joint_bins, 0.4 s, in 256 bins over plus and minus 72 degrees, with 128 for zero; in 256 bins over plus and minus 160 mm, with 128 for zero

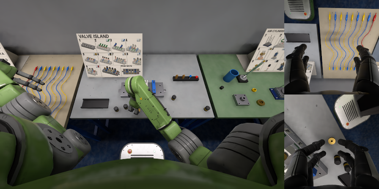R joints -38 -30 76 60 130 134 18, 368 29 60, 0 0 -100, -87 50 0, 33, tips 18 -25 147, 18 24 146, -18 25 147, -18 -25 147. L joints 50 15 85 16 67 -157 -72, 402 576 252, 0 0 -100, 0 100 0, 126, tips 18 74 147, 18 -74 147, -18 -74 147, -18 74 147. Torso joints 764. Base. Head 0 62. Camera 97 2 742, 47 0 -88, 0 -100 0

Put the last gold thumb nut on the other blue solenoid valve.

128 128 126 129 130 126 129 66 128 128 128 128 128 128 128 128 128 128 128 128 128 128 128 128 128 128 128 255 128 128 128 128 128 128 128 128 128 128 128 128 128 128 128 128 128 128
